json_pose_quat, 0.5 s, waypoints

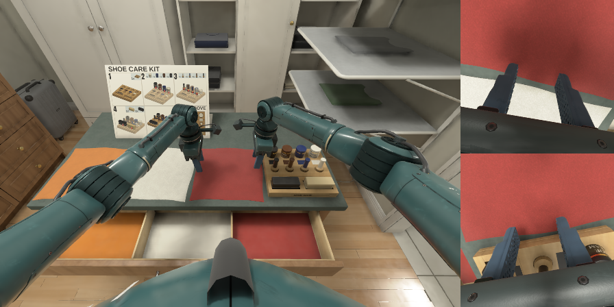R 595 -92 909, 0 10 -100, 100 1 0, 44. L 599 111 886, 0 -11 -99, -100 0 0, 45. Base. Head 0 45. Camera 111 0 1426, 71 0 -71, 0 -100 0
{"right": {"position": [0.595, -0.092, 0.909], "rotation": [0.035, -0.704, -0.709, -0.035], "gripper": 0.044}, "left": {"position": [0.599, 0.111, 0.886], "rotation": [0.039, 0.707, -0.705, 0.037], "gripper": 0.045}, "base": [0.000, 0.000, 0.000], "head": [0.002, 0.786]}

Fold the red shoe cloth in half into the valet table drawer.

{"right": {"position": [0.597, -0.092, 0.876], "rotation": [0.038, -0.706, -0.706, -0.037]}, "left": {"position": [0.599, 0.111, 0.875], "rotation": [0.033, 0.710, -0.703, 0.038], "gripper": 0.046}, "head": [0.014, 0.784]}
